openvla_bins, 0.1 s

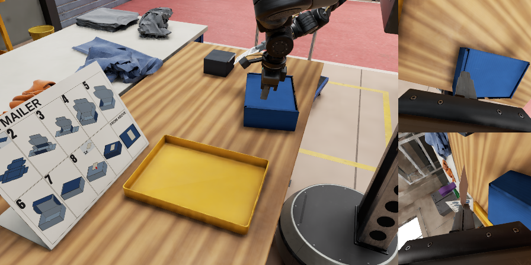R 232 -325 1191, -88 48 -6, 40 80 45, 0. L 210 -120 994, -3 63 78, 16 -77 62, 0. Base. Camera 635, 0 -80 -60

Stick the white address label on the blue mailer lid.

136 140 112 127 124 125 0 128 128 128 128 128 128 0 128 128 128
